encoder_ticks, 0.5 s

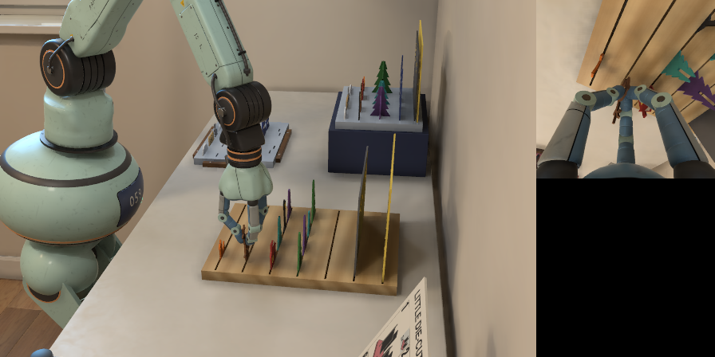R joints 32 31 109 6 34 -37, 384 -258 70, 0 -1 -100, 100 -2 0, 0, tips 0 -10 146, 6 4 146, -5 4 145. Torso joints 282. Base. Camera 629 -1349 712, -17 89 -43, 98 17 -3
2417,2396,3285,2121,2440,1631,0,0,-10,146,6,4,146,-5,4,145,282,0,0,2048

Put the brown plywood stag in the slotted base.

2416,2379,3285,2118,2457,1630,28,0,14,130,-22,-13,121,23,-13,120,282,0,0,2048
